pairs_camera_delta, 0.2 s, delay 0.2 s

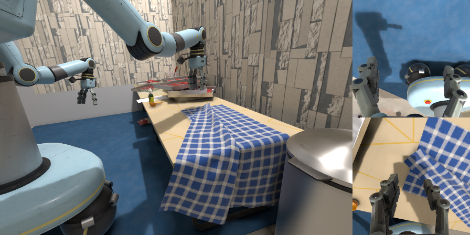R 103 -142 849, 6 95 32, 60 22 -77, 46. L -513 -76 1031, -4 99 12, 88 9 -47, 104. Camera 582, -7 -94 -32

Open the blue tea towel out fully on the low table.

R: position x=+5 y=-4 z=+16 rotation rx=+1.0 ry=+2.6 rz=+0.8 | L: position x=+0 y=+0 z=+0 rotation rx=-0.1 ry=+0.0 rz=+0.0
